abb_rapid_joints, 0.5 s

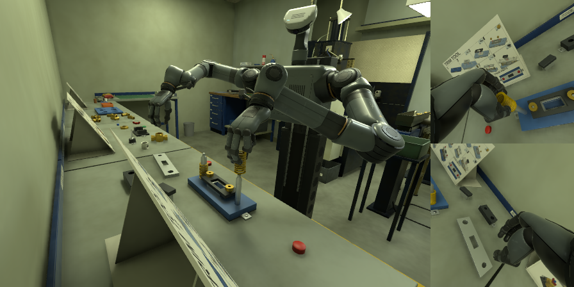R joints 48 100 -51 124 79 -45 32, 563 -318 1037, 1 1 -100, 97 26 1, 29, tips 17 24 123, 26 70 125, 6 70 125, -13 40 67. L joints 41 42 -34 118 31 -98 58, 591 146 1028, -1 0 -100, -99 -10 0, 24, tips 17 -26 123, 25 -66 125, 6 -65 124, -13 -42 57. Torso joints 659. Base. Camera 998 480 1232, -65 -69 -31, -73 68 2
T_ROB_R: MoveAbsJ [47.7,100.2,-50.9,123.5,78.7,-45.4,32.0], vmax, fine, tool0;
T_ROB_R: g_MoveTo 29.4;
T_ROB_R: Set_thumb [16.6,24.0,123.2];
T_ROB_R: Set_index [25.6,69.6,124.6];
T_ROB_R: Set_middle [5.6,70.2,124.7];
T_ROB_R: Set_ring [-13.1,40.2,66.5];
T_ROB_L: MoveAbsJ [40.9,42.5,-33.9,117.5,31.3,-98.0,58.2], vmax, fine, tool0;
T_ROB_L: g_MoveTo 23.5;
T_ROB_L: Set_thumb [16.8,-25.8,123.3];
T_ROB_L: Set_index [25.2,-66.2,124.9];
T_ROB_L: Set_middle [5.6,-65.5,124.3];
T_ROB_L: Set_ring [-13.5,-42.0,56.7];
Set_torso [658.8];
Set_base [0.0,0.0,0.0];

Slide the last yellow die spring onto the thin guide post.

T_ROB_R: MoveAbsJ [47.7,100.2,-50.9,123.6,78.7,-45.4,32.0], vmax, fine, tool0;
T_ROB_R: g_MoveTo 29.2;
T_ROB_R: Set_thumb [16.7,24.5,123.2];
T_ROB_R: Set_index [25.9,69.6,124.5];
T_ROB_R: Set_middle [5.6,70.3,124.6];
T_ROB_R: Set_ring [-13.2,40.2,66.6];
T_ROB_L: MoveAbsJ [38.8,42.2,-35.5,116.9,29.1,-95.4,58.6], vmax, fine, tool0;
T_ROB_L: g_MoveTo 9.0;
T_ROB_L: Set_thumb [17.7,-37.6,120.1];
T_ROB_L: Set_index [24.3,-59.7,123.3];
T_ROB_L: Set_middle [5.6,-59.7,122.0];
T_ROB_L: Set_ring [-13.3,-41.3,57.5];
